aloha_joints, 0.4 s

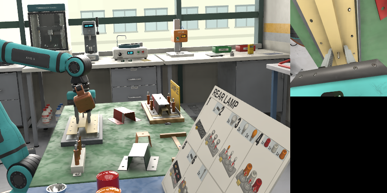R joints 4 -30 131 -1 79 69, 351 -24 46, 1 -1 -100, 96 29 0, 34. Camera 869 -1365 442, -18 96 -21, 98 18 -4
[0.076, -0.525, 2.283, -0.010, 1.375, 1.203, 0.31]

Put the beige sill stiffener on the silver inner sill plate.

[0.082, -0.523, 2.291, -0.008, 1.365, 1.196, 0.01]
